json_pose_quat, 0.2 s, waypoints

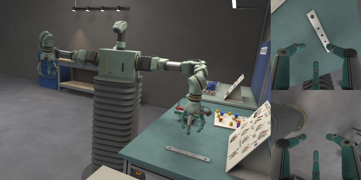R 284 -420 270, 0 0 -100, 1 -100 0, 63, tips 0 -39 147, 34 20 147, -34 20 147. L 479 533 119, 1 -1 -100, 97 -24 1, 66, tips 0 41 147, 35 -20 146, -36 -20 146. Base. Camera 1447 453 513, -95 -21 -23, -23 97 7
{"right": {"position": [0.284, -0.420, 0.270], "rotation": [0.000, -1.000, -0.005, 0.001], "gripper": 0.063, "thumb": [0.000, -0.039, 0.147], "index": [0.034, 0.020, 0.147], "middle": [-0.034, 0.020, 0.147]}, "left": {"position": [0.479, 0.533, 0.119], "rotation": [0.005, 0.786, 0.618, 0.001], "gripper": 0.066, "thumb": [0.000, 0.041, 0.147], "index": [0.035, -0.020, 0.146], "middle": [-0.036, -0.020, 0.146]}, "base": [0.000, 0.000, 0.000]}

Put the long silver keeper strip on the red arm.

{"right": {"position": [0.283, -0.420, 0.270], "gripper": 0.062, "thumb": [0.000, -0.040, 0.147], "index": [0.035, 0.020, 0.147], "middle": [-0.034, 0.019, 0.147]}, "left": {"position": [0.516, 0.533, 0.060], "rotation": [0.007, 0.786, 0.618, 0.007], "index": [0.036, -0.021, 0.146], "middle": [-0.036, -0.021, 0.146]}, "base": [0.001, 0.000, 0.000]}
